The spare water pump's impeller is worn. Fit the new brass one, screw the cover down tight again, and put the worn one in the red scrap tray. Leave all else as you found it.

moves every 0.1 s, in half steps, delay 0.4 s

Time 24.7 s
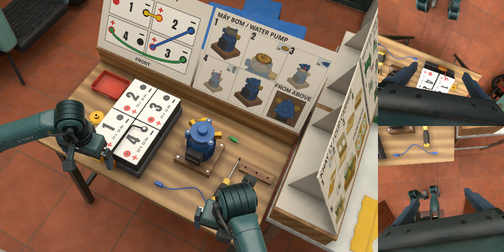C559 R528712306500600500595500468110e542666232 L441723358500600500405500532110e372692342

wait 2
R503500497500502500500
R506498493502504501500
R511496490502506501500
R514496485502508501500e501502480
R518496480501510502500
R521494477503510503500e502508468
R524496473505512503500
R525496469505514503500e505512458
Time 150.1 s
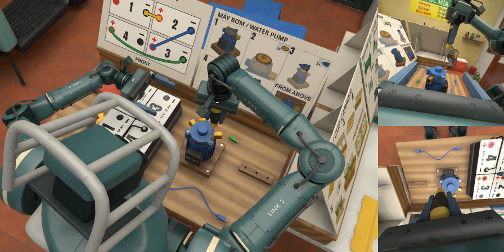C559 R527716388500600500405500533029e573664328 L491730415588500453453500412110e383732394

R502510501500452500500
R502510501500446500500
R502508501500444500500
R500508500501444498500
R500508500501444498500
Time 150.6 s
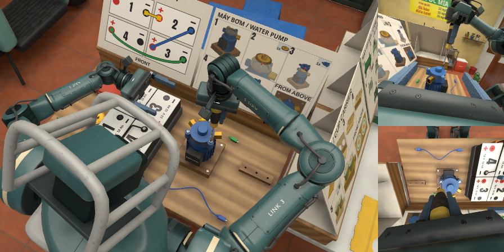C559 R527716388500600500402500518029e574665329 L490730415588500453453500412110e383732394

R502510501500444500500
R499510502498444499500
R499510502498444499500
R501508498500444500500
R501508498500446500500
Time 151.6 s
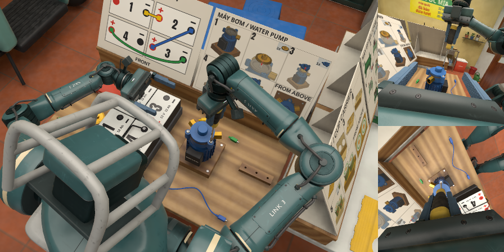C559 R527716387501600501428501430029e575670330 L490730415588500453453500412110e383732394

R502510499499446502500
R502508501498444501500
R500510500498444499500
R500510500498444499500
R500510500498444499500
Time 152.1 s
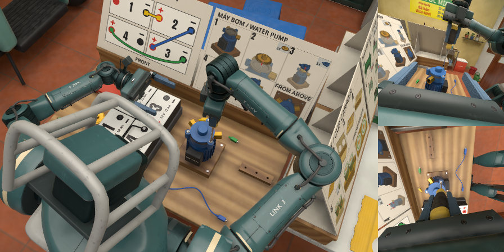C559 R527716387501600501471501404029e575672331 L490730415588500453453500412110e383732394

R500508500498444499500
R501508498500444500500
R501510498500444500500
R500510500498446499500
R500508500498444499500
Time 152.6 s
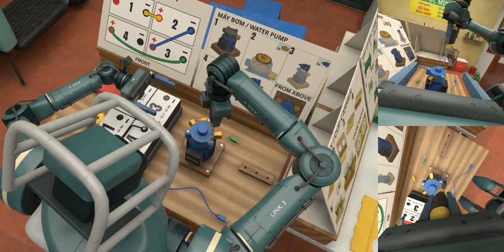C559 R527716388501600501525501403029e575675332 L490730415588500453453500412110e383732394

R500510500498444499500
R500510500498444499500
R500508500498446499500
R500510500498444499500
R500510500498444499500
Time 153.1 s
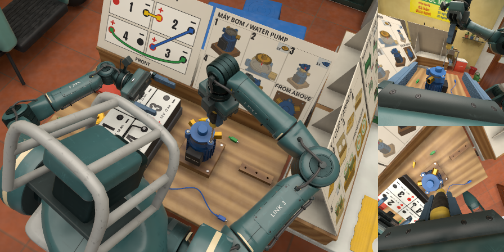C559 R527716387501600501569501428029e575677332 L490730415588500453453500412110e383732394

R501504498500458500500
R502498499499484502500
R502498501498502501500
R500498500498508499500
R499498498501506498500
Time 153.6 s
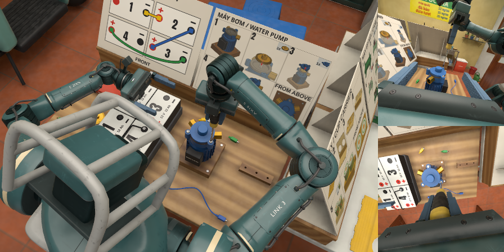C559 R527716387501600501593500464029e575678333 L490730415588500453453500412110e383732394

R501496498500504500500
R502494501
R499494502
R499496502
R500498500
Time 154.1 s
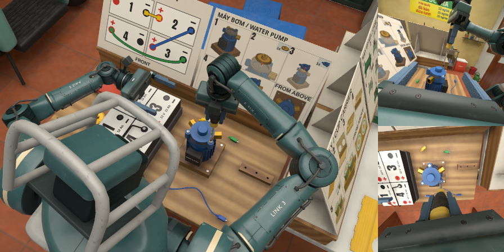C559 R527716387500600501595500468029e575679332 L490730415588500453453500412110e383732394

hold
hold
hold
hold
hold
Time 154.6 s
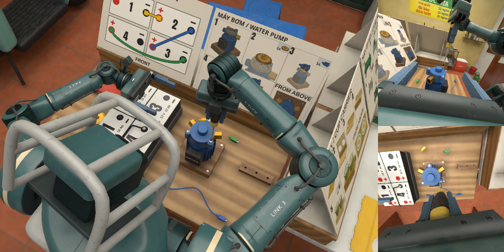C559 R527715387500600501594500467029e575678333 L491730415588500453453500412110e383732394

Re499490498
R500500500500506500500
R500498500500536500500e500476494
R501500498500568500500
R500498500500584500500
R498500499500586500500
R498500501500586500500
R500500500500586500500e498484493
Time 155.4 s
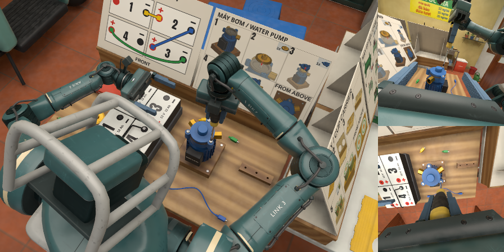C559 R527715387500600501590500457029e575675332 L491730415588500453453500412110e383732395

R500498500500586500500
R500498500500586500500
R500500500502588501500
R501500498502588501500
R500500500500586500500
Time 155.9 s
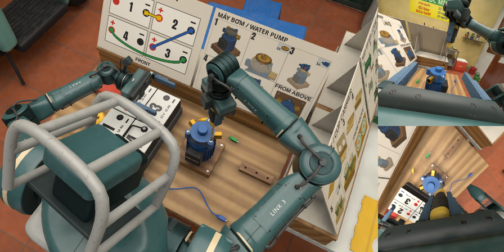C559 R527715388501600500533500406029e575672331 L491730415588500453453500412110e383732394

R502500501499586502500
R499500502500586500500e497482495
R500498500500588500500
R500498500500586500500
R500500500500586500500
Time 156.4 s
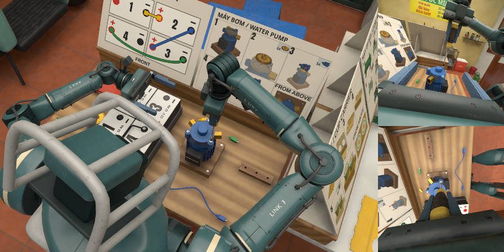C559 R527715388501600500449500414029e574668330 L491730415588500453453500412110e383732395

R500500500500588500500
R498500499500588500500e496480493
R500500500500586500500
R500498500500580500500
R500500500500552500500
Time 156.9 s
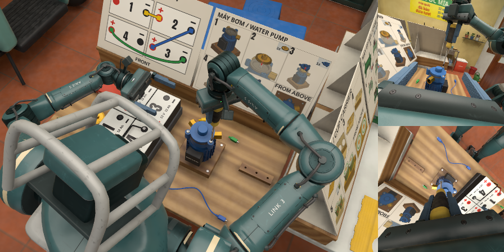C559 R527715388500600500405500469029e573665329 L491730415588500453453500412110e383732394

hold
hold
hold
hold
hold
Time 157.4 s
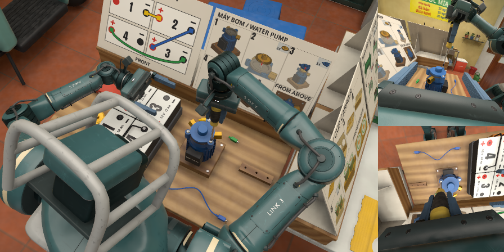C559 R527715388500600500408500538029e572661328 L491730415588500453453500412110e383732394

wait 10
R498502499
R498504501
R499506502
R500506500
R500506500
R500506500
hold
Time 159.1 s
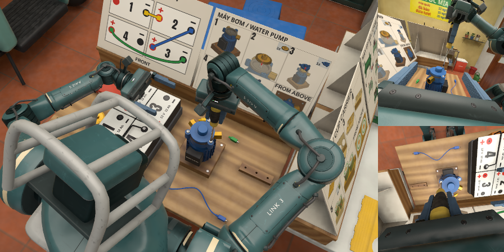C559 R527715388500600499408500539029e572661328 L491730415588500453453500412110e383732394

hold
hold
hold
R500504500
R500506500
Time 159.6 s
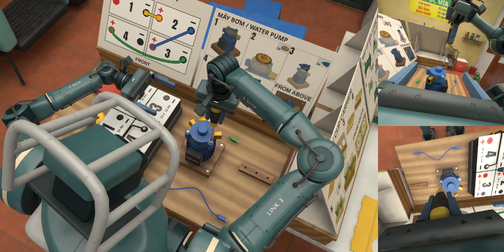C559 R527716388500600499408500539029e572661328 L490730415588500453453500412110e383732394

hold
R500508500
hold
R500508500500490500500
R500508500500468500500
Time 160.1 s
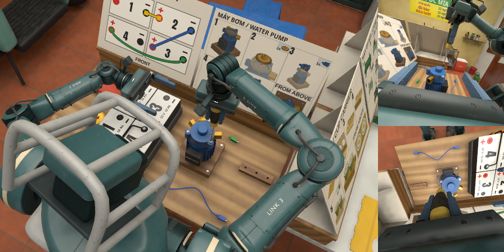C559 R527716388500600500408500539029e572661328 L490730415588500453453500412110e383732394

R500508500500452500500
R502510501499446502500
R502510501499444502500
R500508500500444500500
R500508500500446500500
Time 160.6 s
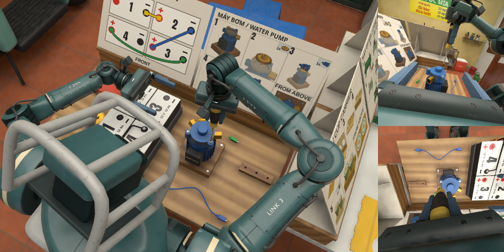C559 R527716388501600500403501525029e572662328 L490730415588500453453500412110e383732394

R500510500500444500500
R502510501499444502500
R502510501499444502500
R500508500500446500500
R501508498500446500500
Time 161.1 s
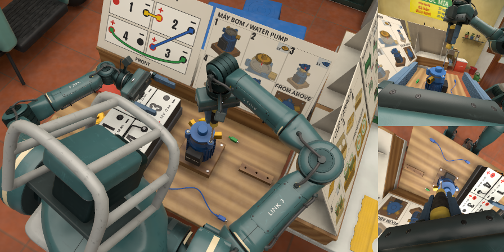C559 R527716388501600500403501476029e573665329 L490730415588500453453500412110e383732394

R501510498500444500500
R504510499499444502500
R500508500498446499500
R499510502498444499500
R499510502498444499500
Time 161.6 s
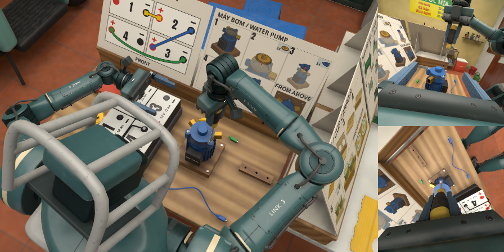C559 R527716387501600501431501428029e574668330 L490730415588500453453500412110e383732394

R504510499499446502500
R501508498500446500500
R501510498500444500500
R499510502498444499500
R500510500498444499500
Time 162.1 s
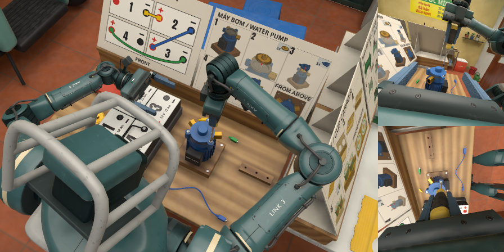C559 R527716388501600500469501405029e574670331 L490730415588500453453500412110e383732394

R501510498500444500500
R501508498500444500500
R502510501498446501500
R500510500498446499500
R500510500498444499500
